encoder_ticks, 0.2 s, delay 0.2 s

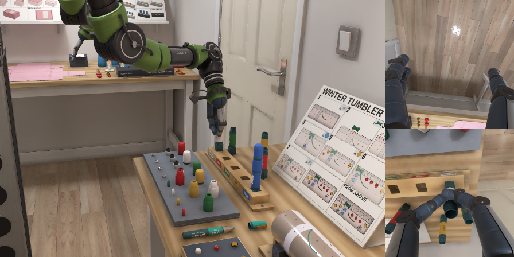R joints -26 19 66 -36 -100 -61, 540 -73 89, 8 1 -100, 5 100 1, 4, tips 0 -15 145, 12 -4 142, -12 16 145. L joints 65 31 64 -38 -110 -74, 253 741 198, 0 0 -100, -100 0 0, 126, tips 0 75 145, 12 -74 147, -12 -74 147. Torso joints 802. Base. Camera 22 -1178 519, 34 88 -33, 93 -36 2
1753,2260,2795,1633,913,1356,4,0,-15,145,12,-4,142,-12,16,145,2787,2405,2778,1612,794,1207,126,0,75,145,12,-74,147,-12,-74,147,802,0,0,2048

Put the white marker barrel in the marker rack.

1754,2261,2788,1634,918,1359,0,0,-5,140,12,-5,141,-12,-1,138,2787,2405,2778,1612,794,1207,126,0,75,145,12,-74,147,-12,-74,147,802,0,0,2048
